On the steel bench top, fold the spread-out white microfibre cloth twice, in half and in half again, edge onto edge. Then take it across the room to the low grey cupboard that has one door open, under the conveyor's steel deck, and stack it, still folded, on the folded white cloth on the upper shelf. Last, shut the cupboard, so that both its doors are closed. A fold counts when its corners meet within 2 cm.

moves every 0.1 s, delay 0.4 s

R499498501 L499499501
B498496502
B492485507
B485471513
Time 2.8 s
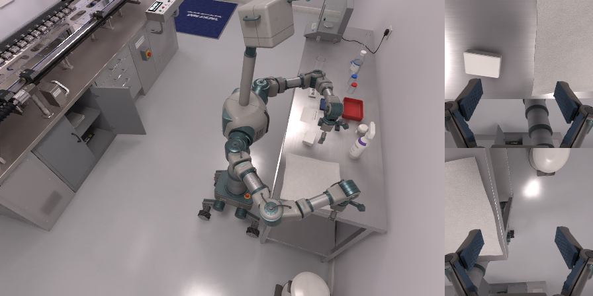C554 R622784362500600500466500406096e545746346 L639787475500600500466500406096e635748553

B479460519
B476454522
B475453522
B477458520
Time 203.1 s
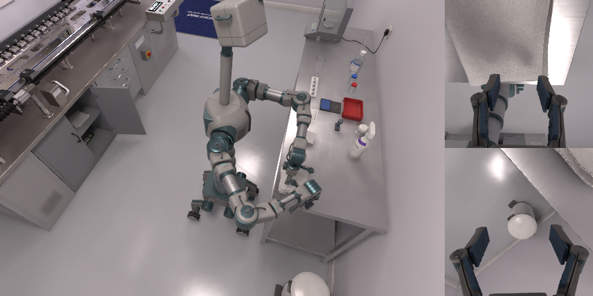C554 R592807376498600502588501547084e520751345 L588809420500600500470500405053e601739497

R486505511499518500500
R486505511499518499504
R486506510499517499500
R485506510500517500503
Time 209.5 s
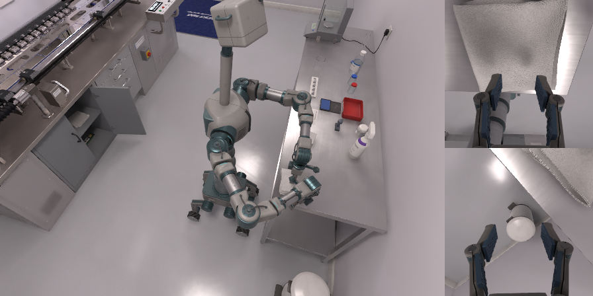C554 R593805380496600503584502555062e523750346 L595809421500600500471500404048e602741499

R513498514501483500496 L489496496499498498500
R513498514501483500500 L489496497499498498500
R513498515500483500500 L489496497500498499503
R512499517500483500500 L490497494500497499500
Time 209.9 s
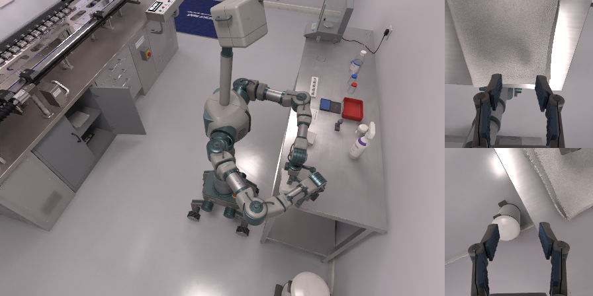C554 R599805385495600502566502575056e531750349 L590808419503600500474501403048e601740497

R511500522501483500500 L490498491499497498500
R508502530501483500500 L491500487499497498500
R505504534501484500500e518501515 L492501484499497498500
R501502524501490500500 L495501490
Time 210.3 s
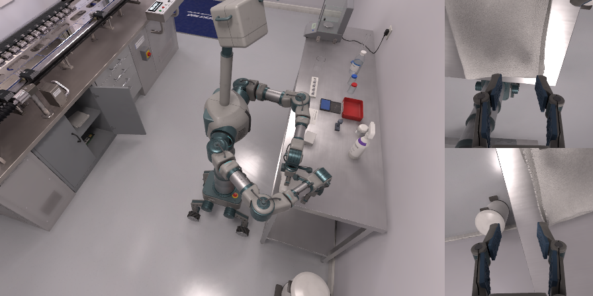C554 R606805391493600502544501590052e538750354 L586807417505600499477500403050e599738494

R499499509500497500500 L498499498499499499500
R499499502
hold
hold
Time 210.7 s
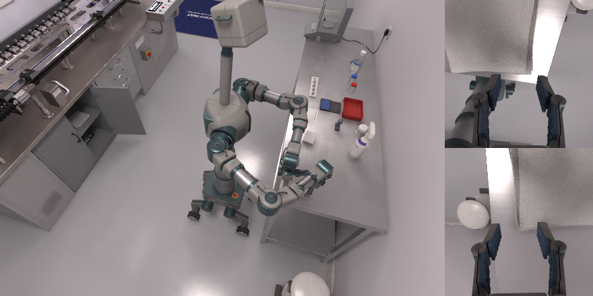C554 R610807403492600501519500598052e546751360 L582807410508600499482500402051e595738488

hold
R499516499 L504517500
R500532496 L507533499501500501500
R500528496 L505529499
R500516500 L502516500
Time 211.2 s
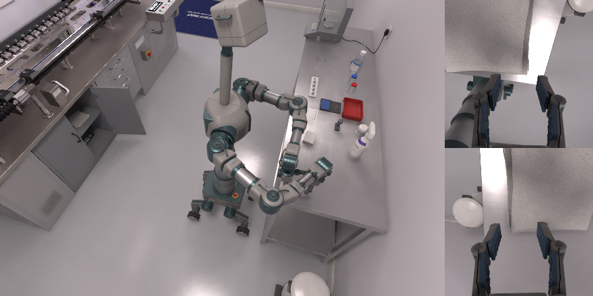C554 R610807405492600501517500599052e547750361 L582808409508600498483500401051e594738487

R499510502 L499511502
R498509502 L498509502
R499505501 L499505502
R500501501500500500491 L499501502499500500492
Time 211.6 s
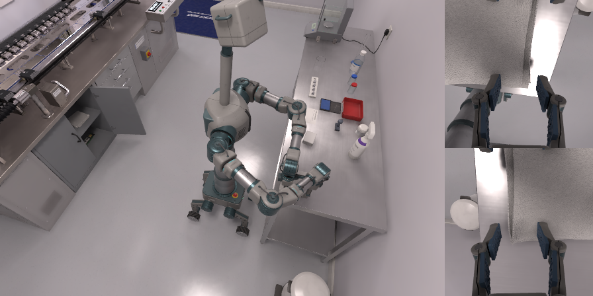C554 R610817403492600501517500599052e547756361 L584818409507600500483501401051e594745485

R500499503 L499499503
R500498505500501499485 L500498505500500500486
R500497505 L500498505
R500498504500500500490 L500498505500500500490
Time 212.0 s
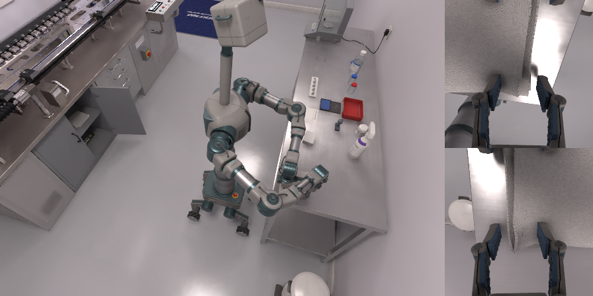C554 R610821403492600501517500599052e547758361 L584823409508600499483501401051e594747485

R500498505500500500490 L500498505500500500490
R500498505500500500490 L500498505500500500490
R500498505500500500494 L500498505
R500498505500500500494 L500499505500500500493
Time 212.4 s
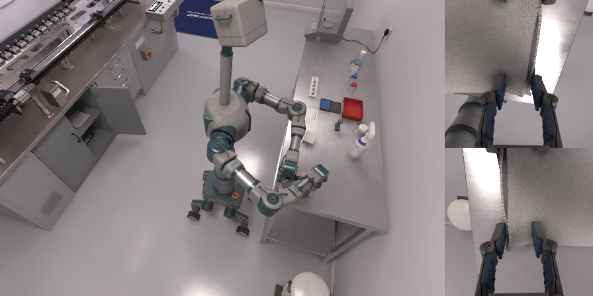C554 R610821404493600502517500598036e547758361 L584822410508600499483500401036e595747486

R500499505 L500499505
R500499505500500500490 L500498505500500500493
R500498505499500500493 L500498505
R500498504 L500499505
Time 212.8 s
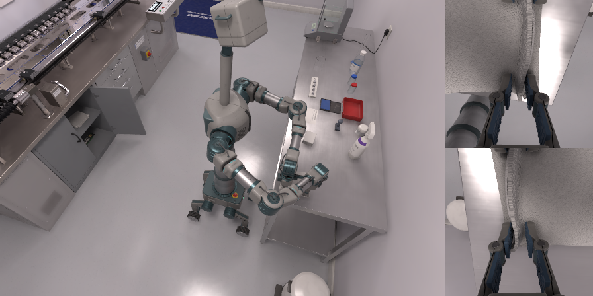C554 R611821406492600502517499598020e548758362 L585822412508600499483500401019e596746487

R500499503500500500497
L500499502500500500497
hold
hold
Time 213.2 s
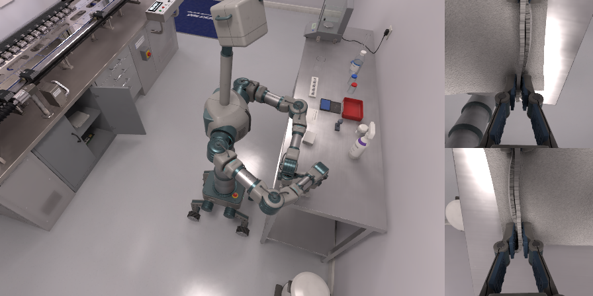C554 R611821408492600502517500599008e549758363 L585822413508600499483501402007e597746489

hold
hold
hold
hold
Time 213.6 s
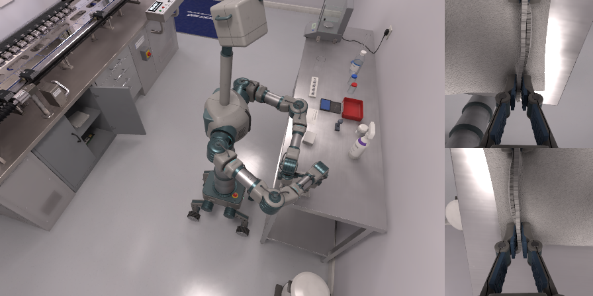C554 R611821408492600502517500599006e550758363 L585822414508600499483501402006e597746489

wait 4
R499499502
hold
hold
hold
R500488505502500500500e502494501 L500487506502499499500
R501476510504500499500 L501476510504499499500
R502470514505500499500 L501471514504499499500
R503469517505499499500 L502470516504498499500
R504470519504498499500 L504471517504498500500
R505473520503498500500 L505473518504498500500
R506477521502498500500 L505476519502497500500e503484511
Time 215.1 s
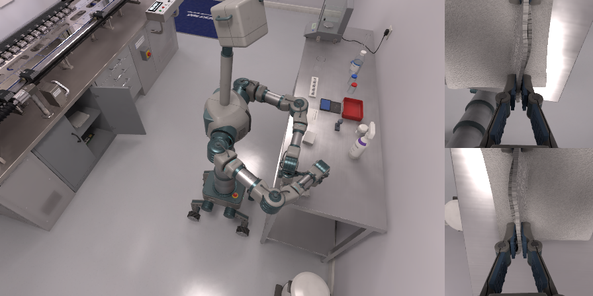C554 R611816410493600505517497598006e550756363 L586817416508600502484503401006e597742490

R506482519501497500500 L504482516501496500500
R501494503502498500500 L502494501503497500500
R497507485504499499500 L498506484505499499500
R495516476506500499500 L495516476506499499500
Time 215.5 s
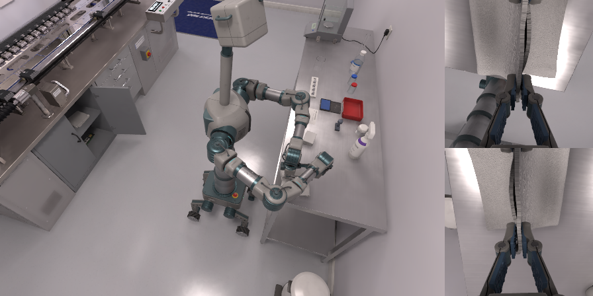C554 R613804418494599511515490598006e552752366 L588805423509599508487509401006e599735495

R495520477505500500500e485511486 L494520477505499499500
R495522481504500500500 L495522482504500499500
R497520486503501499500 L496521486503500499500
R498519491502501499500 L498519491502500499500
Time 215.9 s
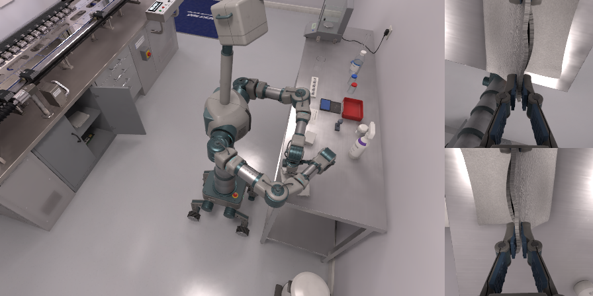C554 R615800421493599513512488599006e552752366 L589801425509599511490511401006e597733493

R498517494502500500500 L498518494
R498516495 L498517496500500500500
R498514496 L499514496
R499507499500500499500 L499507498
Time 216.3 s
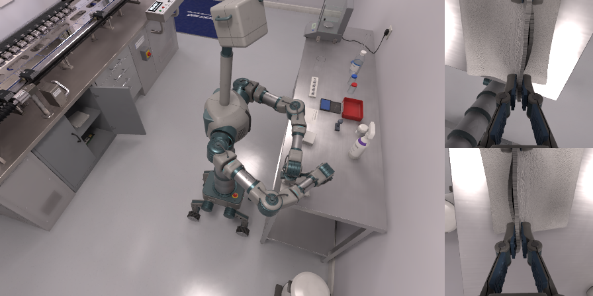C554 R613810410494598520512481597006e546757360 L587811414510598519491519402006e590740481

R499501501 L499501501500500499500
hold
hold
R499488506498499500500 L499488507498500500500
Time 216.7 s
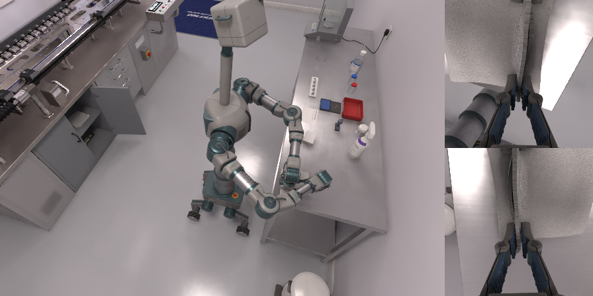C554 R613819407494597523513478597006e545761359 L587820411510597521491521403006e587746477

R500476511496498501500 L500477512496499501500
R501470516496499501500e511483508 L501471516496499501500
R502470519496499501500 L502470518496500500500
R502471520495499500500 L502471518496500500500
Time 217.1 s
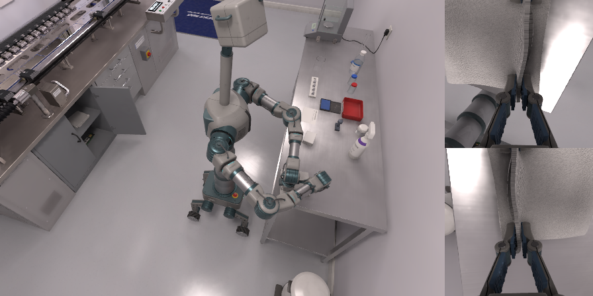C554 R612820407495597523512478597006e544761359 L586821411510597521491522403006e587746476

R503473520496500500500 L502473518497500501500
R503477520497500500500 L502476518498500501500
R502483516 L501481514499500501500
R499496500501500500500 L498495498501500500500
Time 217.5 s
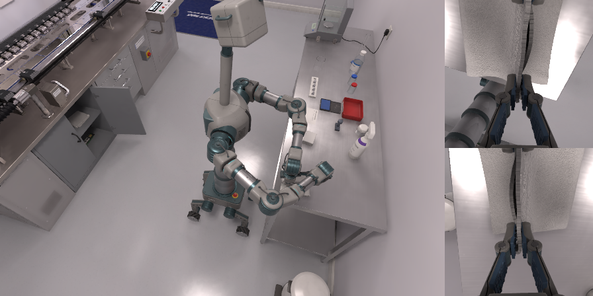C554 R613809412493598517511484598006e549755362 L587810416510598514492515402006e593738485

R496510484504500500500 L496510483504499500500
R495519477505500500500 L494519477506499500500
R495521478505500500500 L494522478505500499500
R496521483504501499500 L496522483503500499500
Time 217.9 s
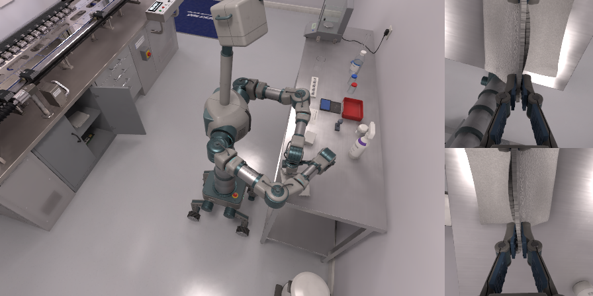C554 R614799420493599512510489599006e554750367 L588800423509599510491511401006e598731494

R497520488502501499500e491509493 L496521487502500499500
R497518492501500500500 L497519491501500499500
R498516494501500500500 L498518494501500500500
R499515496501500499500 L498517496
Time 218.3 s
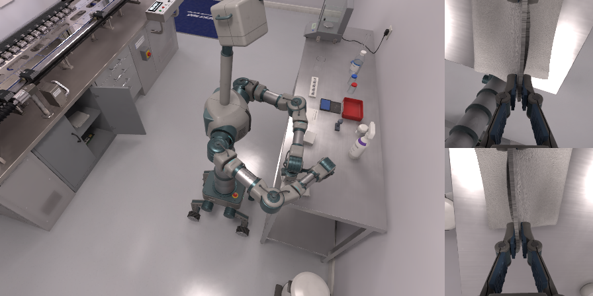C554 R613806412493598519510482598006e548755362 L587807415509598517492518402006e591738483

R498513497 L498514497e494519492
R498507498 L499507499e497515496
R499501500500500500500 L499501501e498509497
hold
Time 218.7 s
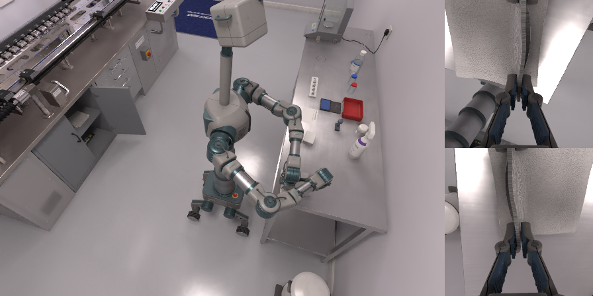C554 R612815407494597521511479597006e545759359 L586816409509597521493521403006e586745476

hold
R500488507499500500500 L500488507498500499500
R501477513497500500500 L501478513497500499500
R502471518496499500500 L502473519496500500500
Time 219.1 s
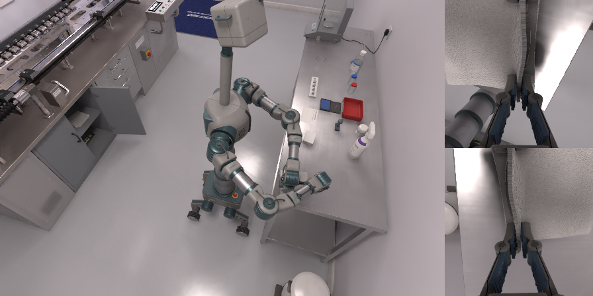C554 R612819405494597522511479597006e544761359 L586821408509597521492522403006e585750475

R503472521496499500500 L503472522496500501500
R503473522496500501500e514484512 L503472523496500501500
R503475523496500501500 L503473523497500501500
R503478524496499500500 L503476522498500500500
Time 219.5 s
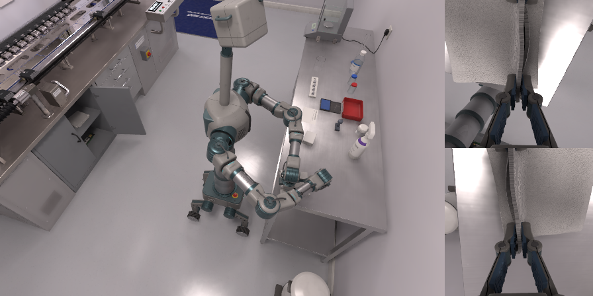C554 R612815408494598520511481597006e545759360 L586816410510598518492519402006e589746478

R502483521 L502481517498500500500
R500495505501500500500 L499493501501500500500
R497507487504501500500 L496506485505500500500
R495516478505501500500 L494517477506500500500
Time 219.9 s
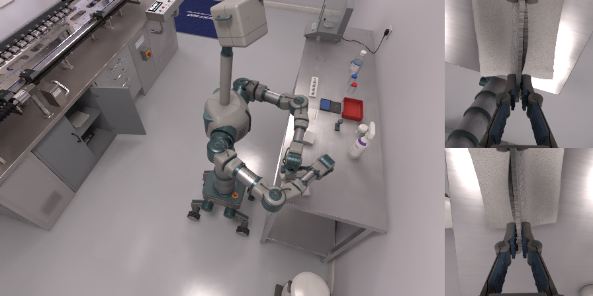C554 R614804417493599514511487599006e552752365 L587805420510599512492512401006e597738491

R495520479505500499500 L494522477505499500500
R496521483504500499500 L495523481503499499500
R497520487503500500500 L496521486502500499500
R497518492502500500500 L497519491
